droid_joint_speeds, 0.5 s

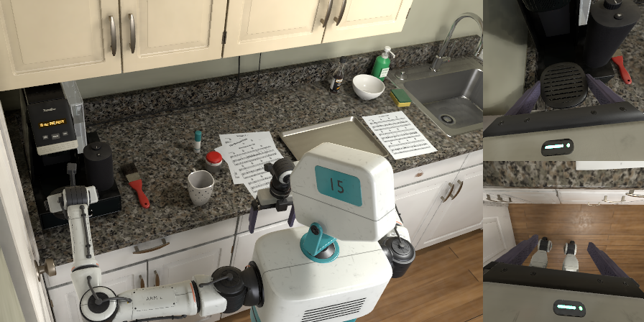R joints 92 18 -82 107 -85 98 -90, 372 -21 64, 0 0 -100, 0 -100 0, 128. L joints 88 91 -74 90 84 -62 8, 525 603 149, 66 10 -74, 14 -99 0, 112. Torso joints 356. Base. Camera -609 543 1402, 67 -29 -69, -28 -95 12

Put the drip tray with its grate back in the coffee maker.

[0.00, 0.00, 0.00, 0.00, 0.00, 0.00, 0.00, 0.00, -0.04, -0.27, 0.01, -0.37, -0.01, 0.05, -0.12, 0.30, 0.000, 0.000, 0.000, 0.000]
